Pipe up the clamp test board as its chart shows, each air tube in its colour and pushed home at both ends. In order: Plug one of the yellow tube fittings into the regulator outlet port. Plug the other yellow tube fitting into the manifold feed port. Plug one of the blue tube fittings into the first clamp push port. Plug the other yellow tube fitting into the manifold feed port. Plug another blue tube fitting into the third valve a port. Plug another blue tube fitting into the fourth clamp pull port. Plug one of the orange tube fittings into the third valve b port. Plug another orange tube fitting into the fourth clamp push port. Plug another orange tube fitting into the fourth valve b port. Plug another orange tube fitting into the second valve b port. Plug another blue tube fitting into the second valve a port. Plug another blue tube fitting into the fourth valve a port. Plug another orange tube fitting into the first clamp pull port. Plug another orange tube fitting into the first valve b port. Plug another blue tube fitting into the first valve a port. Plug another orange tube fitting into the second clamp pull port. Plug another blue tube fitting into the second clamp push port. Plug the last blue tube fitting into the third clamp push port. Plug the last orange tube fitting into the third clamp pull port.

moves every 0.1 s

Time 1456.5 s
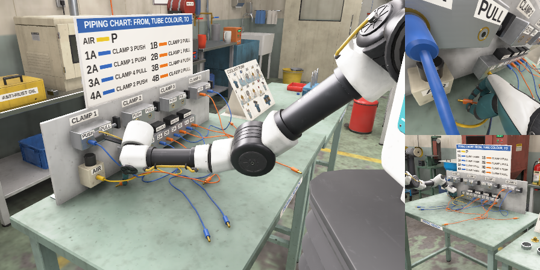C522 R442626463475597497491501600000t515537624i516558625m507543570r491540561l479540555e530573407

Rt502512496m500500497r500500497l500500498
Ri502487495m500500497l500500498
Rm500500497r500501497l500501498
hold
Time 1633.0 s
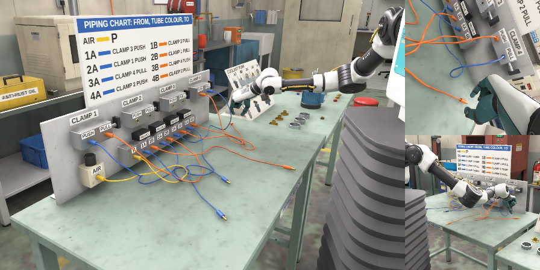C522 R543615596494592539400491505014t515527624i515567625m506544574r490541566l479539560e642562541

R495509512507485495500
R493511511507485495500
R491512510506486496500
R490510508505489497500
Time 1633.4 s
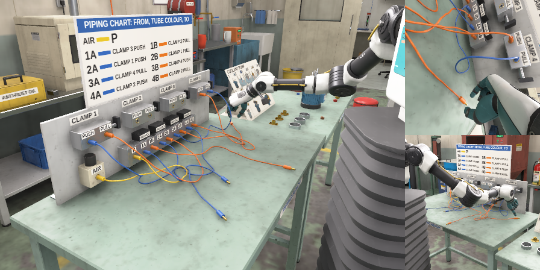C522 R540620601492589545401498486014t515527624i515567625m506544574r490541566l479539560e633564539

R490508505
R491506502501498499500
R494503499
hold
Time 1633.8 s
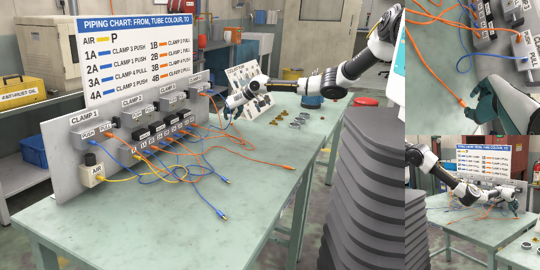C522 R536623602491588546402500481014t515527624i515567625m506544574r490541566l479539560e625566536

R501498499
hold
hold
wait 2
R502497498
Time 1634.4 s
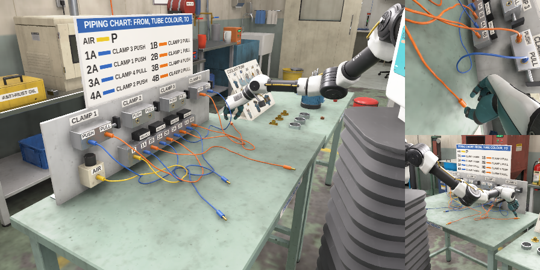C522 R537623602491588546402500481014t515527624i515567625m506544574r490541566l479539560e625566536

hold
hold
hold
R500504499
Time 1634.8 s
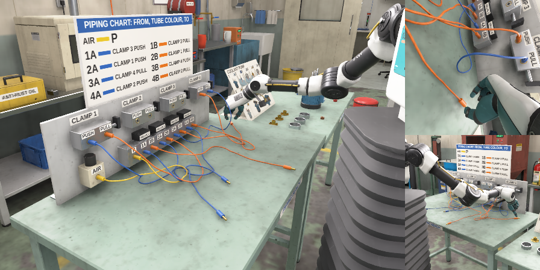C522 R537623602491588546402500481014t515527624i515567625m506544574r490541566l479539560e626566536

R500509500
R500510500
R500507500
R500505498
